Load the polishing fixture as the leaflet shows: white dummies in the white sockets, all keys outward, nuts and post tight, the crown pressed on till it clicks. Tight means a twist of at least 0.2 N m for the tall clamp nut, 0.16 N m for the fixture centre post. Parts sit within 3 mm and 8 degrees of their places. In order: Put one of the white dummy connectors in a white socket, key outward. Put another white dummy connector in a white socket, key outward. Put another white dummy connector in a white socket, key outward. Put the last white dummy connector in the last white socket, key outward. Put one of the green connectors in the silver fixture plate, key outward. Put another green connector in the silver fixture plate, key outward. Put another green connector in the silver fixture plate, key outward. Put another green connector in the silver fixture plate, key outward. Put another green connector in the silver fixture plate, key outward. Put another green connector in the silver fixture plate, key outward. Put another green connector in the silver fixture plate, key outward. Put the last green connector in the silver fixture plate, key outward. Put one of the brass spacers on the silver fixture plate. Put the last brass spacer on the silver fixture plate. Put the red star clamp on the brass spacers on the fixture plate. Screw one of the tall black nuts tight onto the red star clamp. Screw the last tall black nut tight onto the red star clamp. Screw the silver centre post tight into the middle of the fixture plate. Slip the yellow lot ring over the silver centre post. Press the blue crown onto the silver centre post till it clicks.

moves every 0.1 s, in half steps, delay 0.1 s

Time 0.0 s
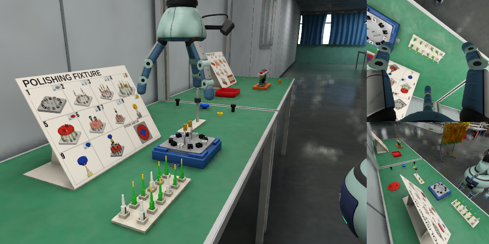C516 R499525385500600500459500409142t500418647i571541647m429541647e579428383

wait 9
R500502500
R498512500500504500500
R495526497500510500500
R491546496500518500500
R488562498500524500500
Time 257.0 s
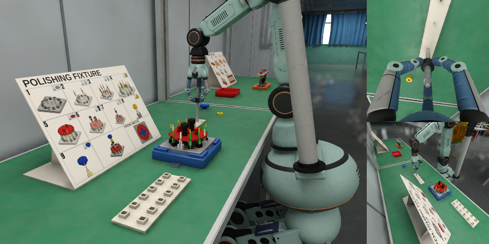C516 R516562534500600500424500565022t500481646i516509646m484509646e582460492

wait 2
R500482500
R501462496500498500500
R498446479500492500500
R492438458500486500500
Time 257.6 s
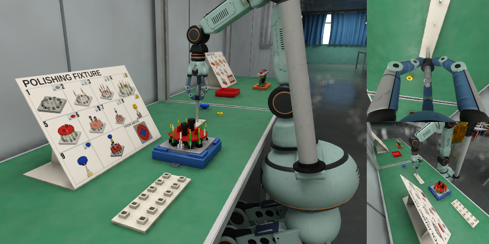C516 R516556533500600500424500564022t500481646i516509646m484509646e585460490

R489448431500476500500
R487462410500468498500
R487470400500466500500
R486472395498466500500
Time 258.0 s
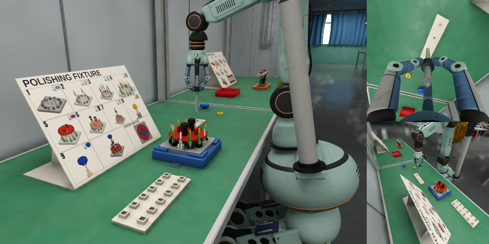C516 R513546516500600502413499548022t500481646i516509646m484509646e594459491

R487472391498466500500
R483472391498466500500
R484474397496466499500
R483474399496464499500
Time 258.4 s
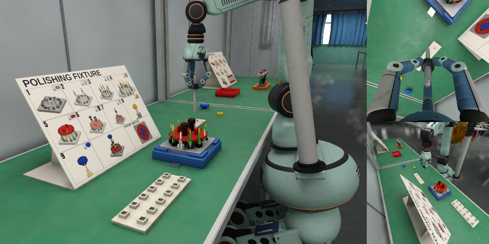C516 R510540493500600502403499525022t500481646i516509646m484509646e595460497

R484474397498464500500
R484474397498466500500
R484474397498466500500
R486476397498466500500
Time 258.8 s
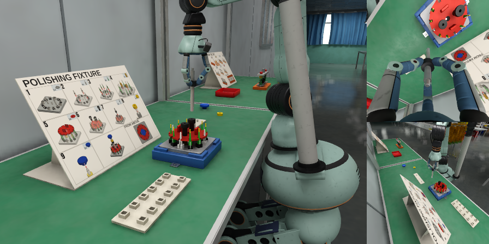C516 R507533471500600502400500499022t500481646i516509646m484509646e586460500

R485482399496466499500
R487492410496470499500
R491512441498480500500
R496528471498490500500
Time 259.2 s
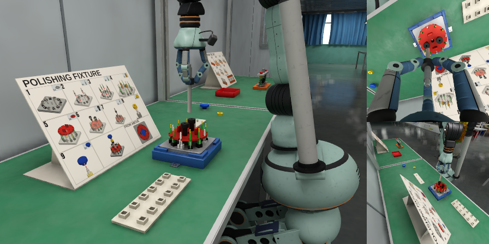C516 R504531451500600501403500475022t500481646i516509646m484509646e577461496

R498522491
R500508498
hold
hold
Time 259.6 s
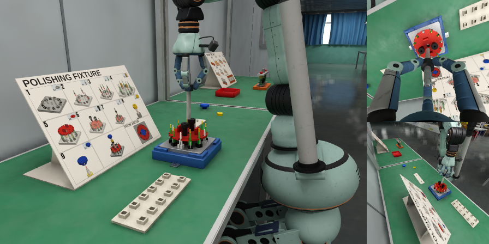C516 R504534449500600500404500473022t500481646i516509646m483509646e576462496

hold
R498510500
R498522502
R498532502
R500538500
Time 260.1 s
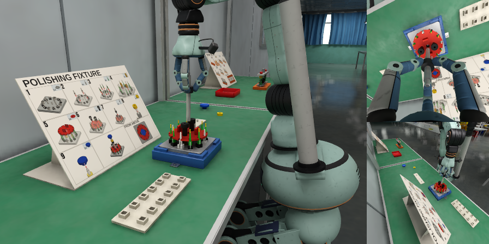C516 R504537449500600500404500473022t500481646i516509646m483509646e576462495

R500534500
R500528500
R500514500
hold
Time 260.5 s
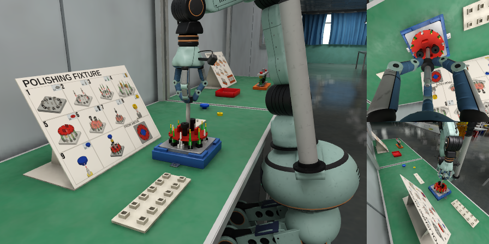C516 R504544449500600500404500473022t500481646i516509646m483509646e575462495

R500500500
hold
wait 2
R500504500
R500510500
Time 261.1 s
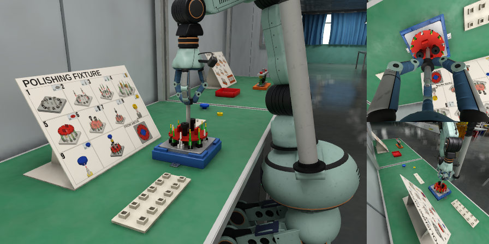C516 R504545449500600500404500473022t500481646i516509646m483509646e574462495

R502512500
R502512500
hold
hold
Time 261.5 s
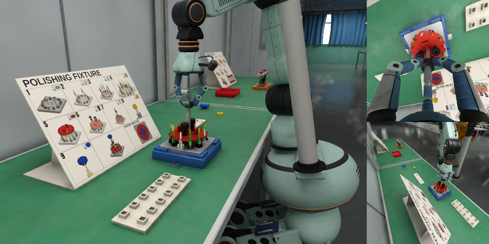C516 R504547449500600500404500473022t500481646i516509646m483509646e574462495

R500500500
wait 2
R500504500
R498508500
R498508500
R500506502
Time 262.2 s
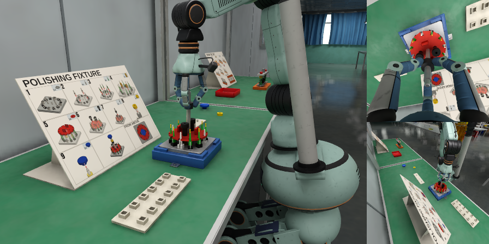C516 R504548449500600500404500473022t500481646i516509646m483509646e574462494

R502504502
hold
Rt500515493i483489490m517491491
hold
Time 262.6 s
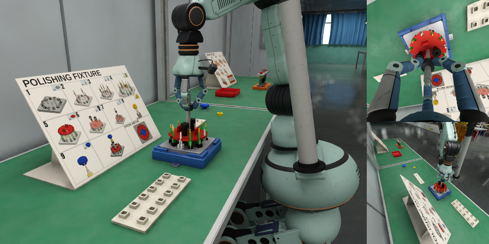C516 R504549449500600500404500473022t500481646i516509646m483509646e574462494

hold
R500504498
R500508498
R500510500
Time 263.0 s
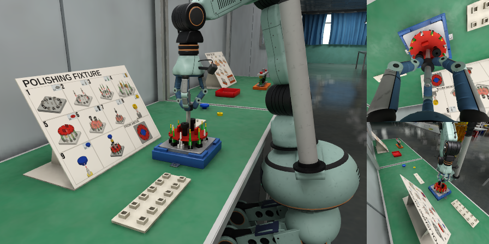C516 R504550449500600500404500473021t500481646i516509646m484510646e573462494

R500510500
R500508500
R500508500
hold
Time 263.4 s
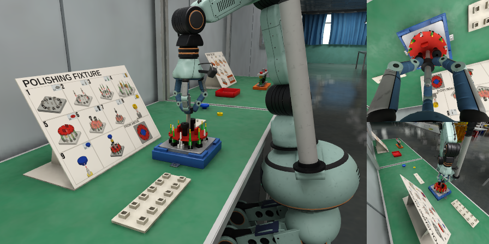C516 R504552449500600500404500473022t500481646i516509646m484510646e573462494

hold
hold
R500502500500540500500t500512494i485491492m515492492
R500502498500582500500t500511494i486492493m513492493
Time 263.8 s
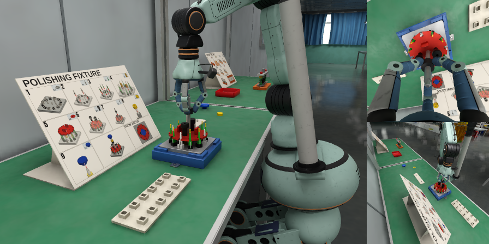C516 R504552449500600500401500485022t500481646i516509646m484510646e573462494

R500502498500598500500t500510495i487493494m512493494
R500502500500600500500i488493494m511493494
R502500500500600500500t500509496i489493495
R500500498500600500500i489494495m510494495
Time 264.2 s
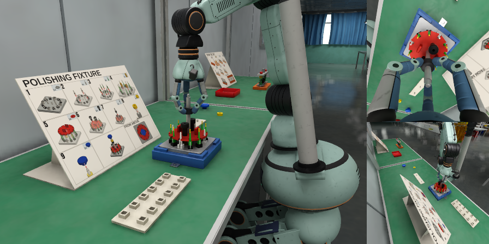C516 R504552449500600500417500555022t500481646i517509646m484510646e573462494

R500502498500600500500t500508496
R500502498500600500500i489494495
R500500500500600500500t500508497
R500500500500598500500m509493495
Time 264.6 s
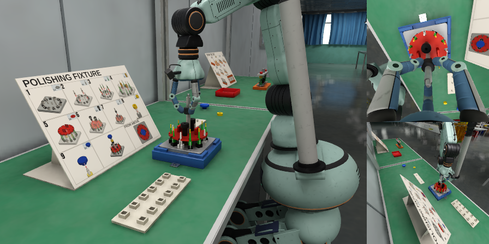C516 R503552449500600500477500597022t500481646i517509646m484510646e573462494

R500500500500598500500
R500500498500600500500
R500500498500598500500
R500500500500592500500
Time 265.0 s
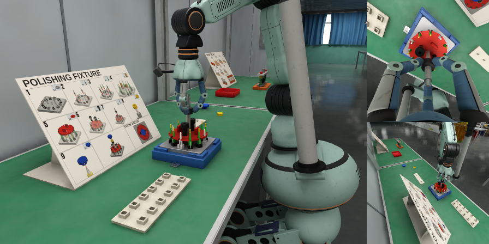C516 R503552449501600500549500587022t500481646i517509647m484510646e573462494

R500500500500558500500
hold
hold
hold
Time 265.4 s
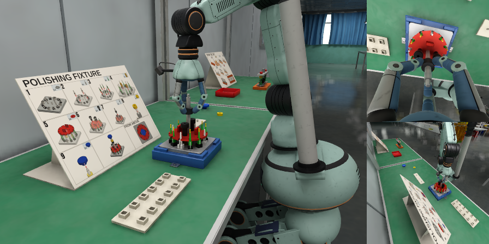C516 R503552449501600500570500572022t500481646i517509647m483510646e573462494

Rt500504498i494497498m504497498
R502498500500492500500t500499500i499500500m501500500
R502498502500454500500t500498500i502501500m498501500
R500500500500414500500t500496500i504502500m497502500
R500500500500394500500t500496500m496503500
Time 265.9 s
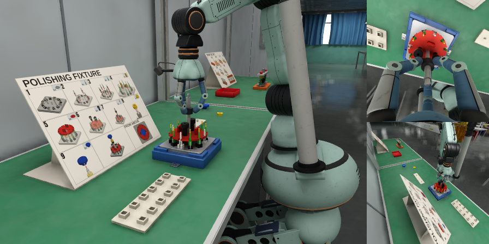C516 R503552449500600500542500591027t500478646i519511647m481511646e573462494

R500500500500390500500i503501500m497502500
R500500500500390500500i503502500
R500500500500392500500t500499500
R500500500500392500500t500499500m499500500
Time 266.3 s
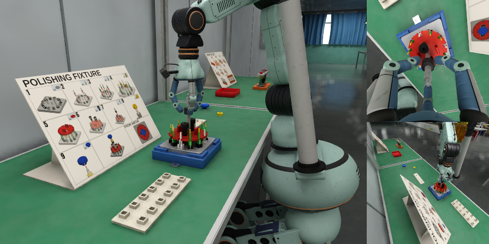C516 R504552449500600501461499592034t500475646i522512647m479513646e573462494

R500500500500392500500
R500500500500392498500
R498500500500392498500
R498500500500392500500
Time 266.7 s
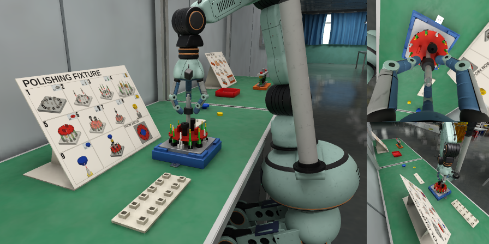C516 R504552449500600501406500534036t500474646i523513647m478513646e573462494

R500500500500390500500
R502500500500390500500
R500500500500390500500
R500500500500392498500
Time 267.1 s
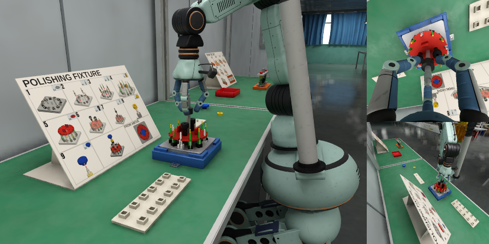C516 R504552449499600500412500453036t500474646i523513647m478513646e573462494

R500500500500392498500
R500500500500390500500
R500500500500392500500
R500500500500392500500
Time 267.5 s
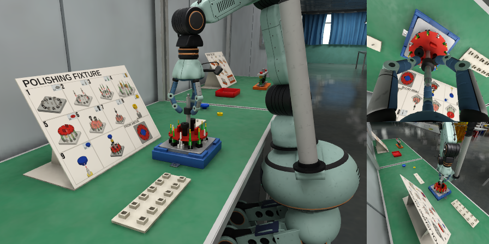C516 R504552450500600500474500403036t500474646i523513647m478513646e573462494

R498500500500390500500
R500500500500392500500
R500500500500390500500
R500500500500390500500
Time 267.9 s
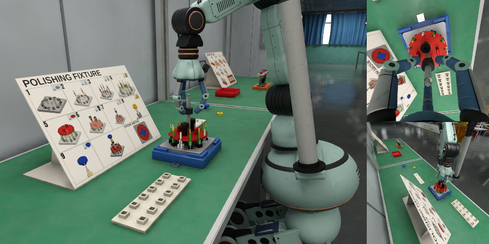C516 R503552450500600500554500416036t500474646i523513647m478513646e573462494

R500500500500392500500
R500500500500390500500
R500500500500390500500t500505500i495497499m504498500
R500500500500392500500
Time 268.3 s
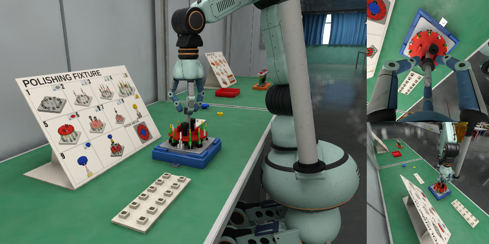C516 R503552450500600500598500483034t500475646i522513647m478513646e573462494

R500500500500398500500i495497500
R500500500500436500500t500505500i496498500m504498500
Ri496498500m504498500
Rt500499500i499500500m504498500
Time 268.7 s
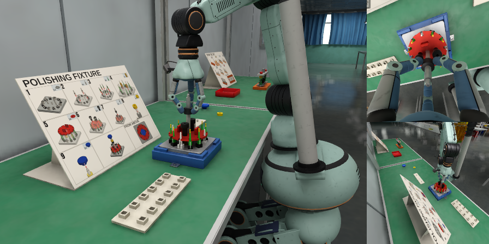C516 R503552449500600500595500531025t500480647i518510647m482511647e573462494

R500500500500500500500t500502498i496497498m503498498
Rt500506497i492495496m507496496
R500500500500508500500
R500500500500546500500
R500498500500588500500m507496497
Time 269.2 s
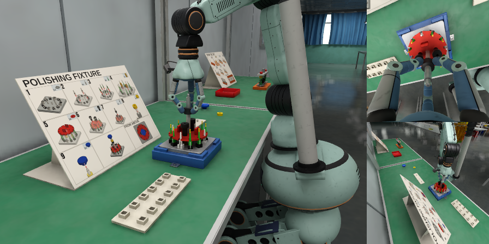C516 R503552449500600500599500517023t500481646i517509647m483510646e573462494

R500498500500606500500t500506498i491495496m507495497
R500500500500608500500t500507497i490495495m508494496
R500500500500608500500t500508497i489494495m509493496
R500498500500610500500m509494495
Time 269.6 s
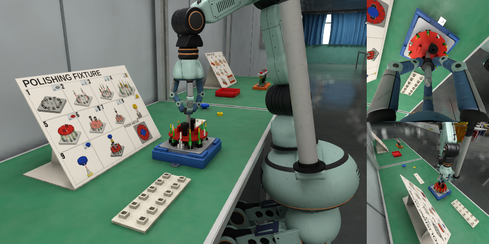C516 R503552450500600500580500440023t500481646i517509646m483510646e573462494

R500498500500610500500
R500500500500610500500
R500500500500610500500
R500500500500608500500
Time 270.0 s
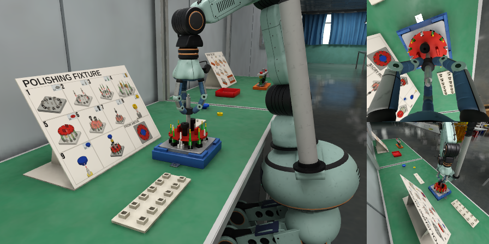C516 R504552450500600500509500400023t500481646i517509646m484510646e573462494

R500498500500608500500
R500498500500608500500
R500498500500610500500i488495495m508493496
R500498500500610500500
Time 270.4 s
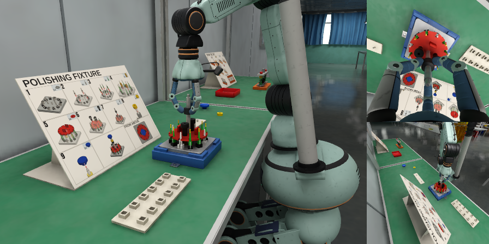C516 R504552449500600500433500426023t500481646i517509646m484510646e573462494

R500498500500608500500
R500498500500608500500
R500498500500608500500
R500500500500610500500
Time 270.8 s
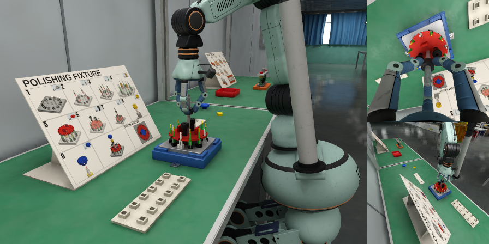C516 R504552449500600500400500499023t500481646i516509647m483510646e573462494

R500500502500608500500
R500498502500610500500
R500498500500610500500
R500498500502610502500
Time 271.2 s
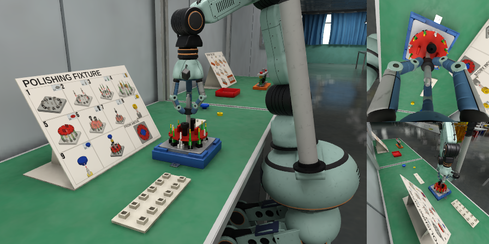C516 R503552449501600500431500573023t500481646i516509647m483509646e573462494

R502498500502610500500
R502498500500610500500i490495495m510494495
R500498500500610500500
R502498500500610502500
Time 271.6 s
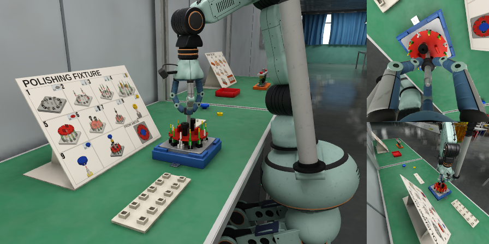C516 R503552449501600500508499600023t500481646i517509647m483510646e573462494

R500498500500608502500
R500498500500600500500
R500498500500562500500
R500498500500524500500
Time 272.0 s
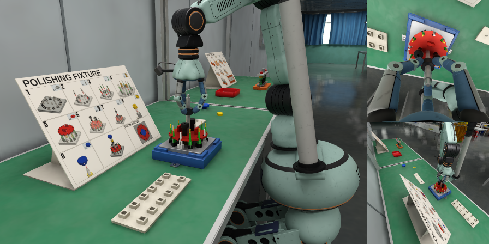C516 R503552449500600500569500573023t500481646i517509647m483510646e573462494

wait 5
R500496500
hold
hold
R502498500t500506497i492496496m507495496
R502498500500492500500t500502499i497498499m502498499
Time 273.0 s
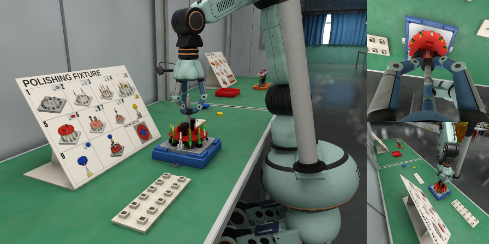C516 R503552449500600500570500571023t500481646i517509647m483510646e573462494

R500498500500454500500t500499500i501501500m499501500
R500498498500414500500t500497500i503502500m497502500
R500500498500396500500t500495500i505502500m496503500
R500500500500390500500t500494500i505502500m496503500
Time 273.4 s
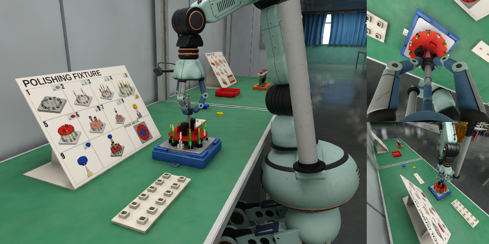C516 R503552449500600500523500597029t500477646i520511647m480511646e573462494

R500500502500390500500t500496500
R500500500500392500500t500499500
R500500500500392498500i500501500
R500502500500390498500
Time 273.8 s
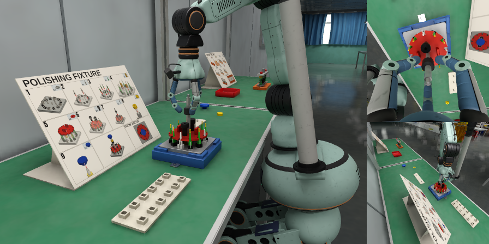C516 R504552449500600501444500583036t500474647i523513647m477513647e573462494

R500502500500390500500
R500500500500390500500
R500498500500392500500
R500500500500392500500
